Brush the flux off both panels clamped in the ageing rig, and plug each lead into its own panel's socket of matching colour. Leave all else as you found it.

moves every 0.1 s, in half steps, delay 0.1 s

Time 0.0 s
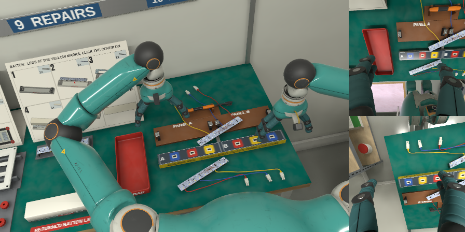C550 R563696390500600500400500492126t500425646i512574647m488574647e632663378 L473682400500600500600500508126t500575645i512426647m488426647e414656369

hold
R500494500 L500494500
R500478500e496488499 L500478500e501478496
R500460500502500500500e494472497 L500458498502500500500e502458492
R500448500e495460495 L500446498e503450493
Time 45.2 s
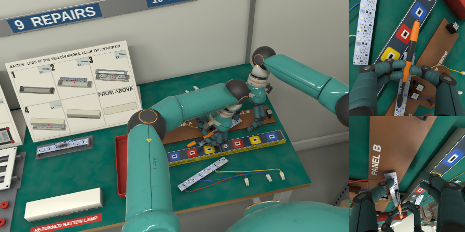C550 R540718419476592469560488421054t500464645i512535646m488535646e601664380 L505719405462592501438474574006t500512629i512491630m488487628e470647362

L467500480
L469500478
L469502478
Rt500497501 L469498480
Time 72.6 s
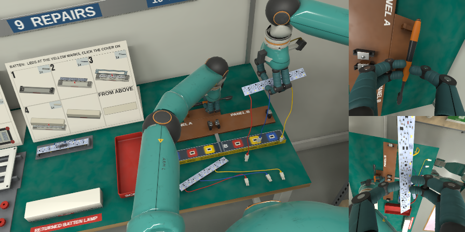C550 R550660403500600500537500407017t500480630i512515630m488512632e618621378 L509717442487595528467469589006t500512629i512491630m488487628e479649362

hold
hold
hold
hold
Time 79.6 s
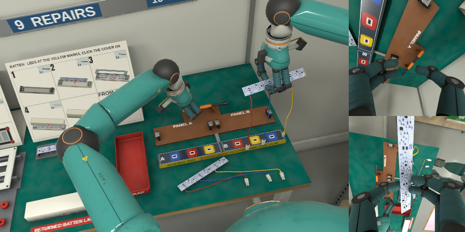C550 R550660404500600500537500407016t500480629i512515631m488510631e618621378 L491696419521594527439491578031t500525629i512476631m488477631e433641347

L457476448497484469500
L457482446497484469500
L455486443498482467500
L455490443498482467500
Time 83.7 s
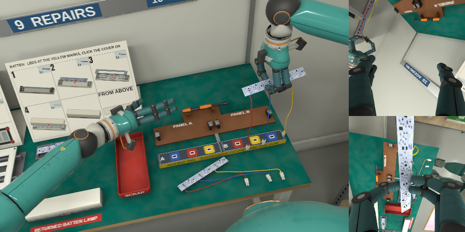C550 R550660403500600501537500407016t500480629i512515631m488510631e618621378 L469664399566521572428544554126t500575646i512426647m488426647e400637290

L468488529505472497500
L467502525500472502500
Re500500500 L468518519493474505500e498514500
L470530509486476508500e498518498
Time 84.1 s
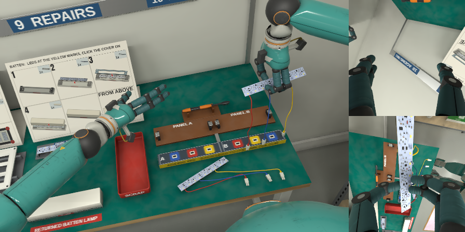C550 R550660403500600500537500407016t500480629i512515631m488510631e618621378 L462661406550518585419543539126t500575646i512426647m488426647e400638290

L474544499478480510500e500516500
L484548489476488512500e500512500
L491550480473494514500e500510500
L499556471469500513500e500512500
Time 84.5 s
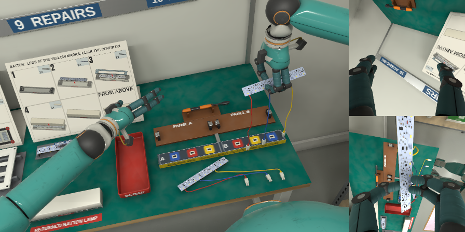C550 R550660403500600501537501407016t500480629i512515631m488510631e618621378 L457669406536533587411541521126t500575646i512426647m488426647e400641290

L506550465470506511500e500508498
L514548458470510509500e500508498
L520546455470514507500e498510498
L523540453473516505500e500508500
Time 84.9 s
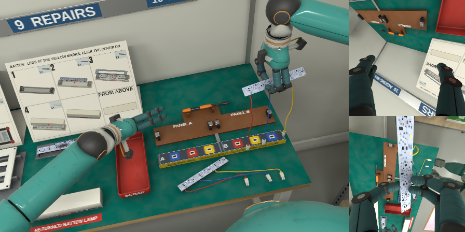C550 R550660403500600500537500407016t500480629i512515631m488510631e618621378 L458682398535555576409537515126t500575646i512426647m488426647e400644289

L525532454477518504500e502506502
L525522454479520504500e500506500
L524520458481520503500e498508498
L521514463486518500500e500504498
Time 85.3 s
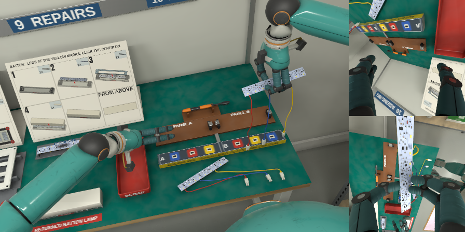C550 R550660403500600500537500407016t500480629i512515631m488510631e618621378 L463690387542569559410537521126t500575646i512426647m488426647e399645289

L517510471488514498500e500504500
L512508478490510498500e498504498
L509504485494508499500e498502498
hold
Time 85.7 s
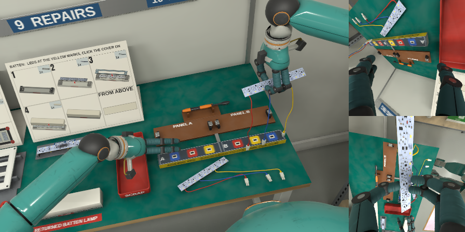C550 R550660404500600500537500407016t500480629i512515631m488510631e618621378 L467692380548573548412540527126t500575646i512426647m488426647e399646289

hold
L500498500
hold
hold
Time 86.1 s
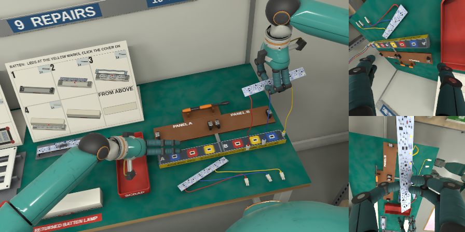C550 R550660404500600500537500407016t500480629i512515631m488510631e618621378 L468692379549574546413540528126t500575646i512426647m488426647e399646289

R494500501500502500500 Lt500493500i500508500m500507500
R486498501500506502500 Lt500488500i500512500m500512500
R480496500500510502500 Lt500489500i500511500m500511500
R473496501502512502500 Lt500491499i500510499m500510499
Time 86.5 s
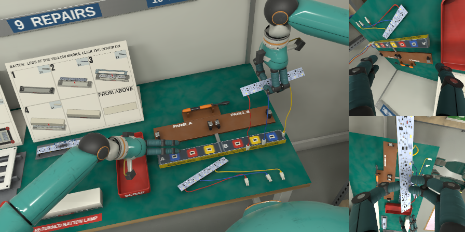C550 R549660404500600500535500406016t500480629i512515631m488510631e617621378 L468692379549574546413540528119t500569646i512433647m488433647e399646289

R467496504502516502500 Lt500493500i500511500m500511500
R459496503499520504500 Lt500494500i500511500m500511500
R451494503501524506500 Lt500494500i500512500m500512500
R446494505501526506500 Lt500494500i500511500m500511500
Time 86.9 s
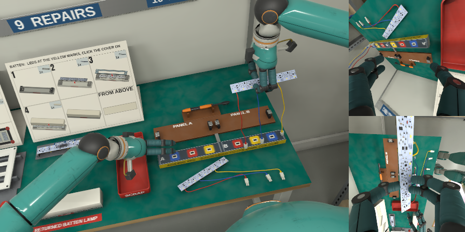C550 R542659404498600501524501403016t500480629i512515631m488510631e611621379 L468692379549574546413540528095t500558646i512446647m488446647e399646289

R444494504501528504500 Lt500493500i500511500m500511500
R443494502501528504500 Lt500492500i500512500m500512500
R443492502501528506500 Lt500491500i500512500m500512500
R442492504501528506500e454488498 L502502500t500491500i500512500m500512500
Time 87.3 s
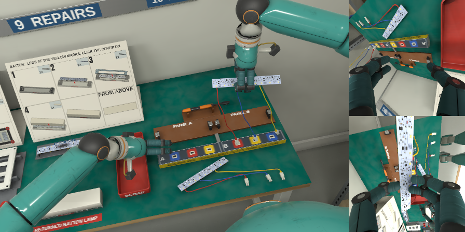C550 R529658405494600502503502400016t500480629i512515631m488510631e601620380 L468692379549574546413540528075t500551646i512459647m488459647e399646289

R442494504501528504500e452488496 L518502503500498502500t500491500i500505500m500505500
R442494504501528506500e452492496 L538504505500496502500t500491500i500505500m500505500
R444494504501528506500t500504499e452492494 L557506508498494502500t500489500i500504500m500504500
R447492503501526504500 L574508509498492502500t500492500i500501500m500501500
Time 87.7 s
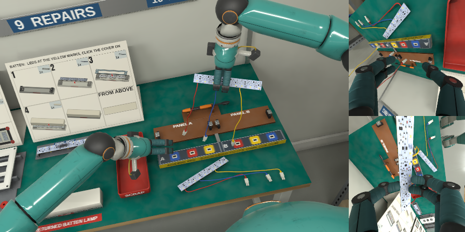C550 R516656406491599504481502402016t500480629i512515631m488510631e590618380 L472693380548574547412540527055t500540646i512468647m488468647e400649292

R451494501501524504500 L579508510498490502500t500494499i500507499m500507499
R457496502501522504500 L579508512498490500500i500501500m500501500
R465496504501518504500 L577506512498490500500t500494499i500505499m500505499
R469496503501514504500 L573506511500492502500t500487497i500508498m500508498
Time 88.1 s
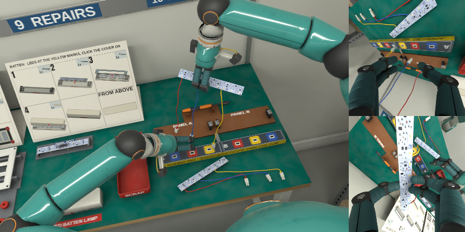C550 R505655407489599507463502407016t500480630i512515630m488510631e580616378 L489695382544576548410540520041t500532645i512473646m488473647e405660307

R477496502500510502500 L559506509500494502500t500498500i500499500m500499500
R486498500500506502500 L542506505498494502500t500502501
R492500499502504502500 L520502502
L506500501500500500500
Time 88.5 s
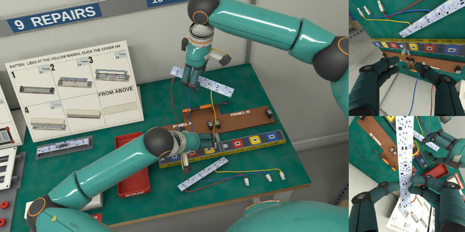C550 R500654407487599507455501411016t500480630i512515630m488510631e575616376 L502696384540577550409539514034t500526645i512475646m488475646e413667321

R500500500500500500500 L500500500
Li500499500
hold
Lt500503500i500496500m500485501
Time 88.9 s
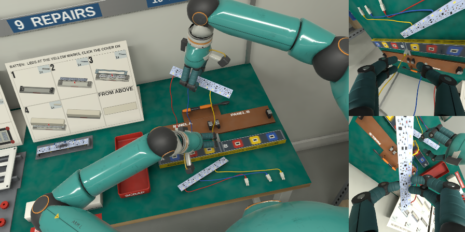C550 R500654407487599508454501411016t500480630i512515630m488510631e575616376 L502696384540577550409539514039t500529646i512473646m488473646e414668321

Lm500483501
Lt500503500m500482501
Lm500482499
Lm500485499
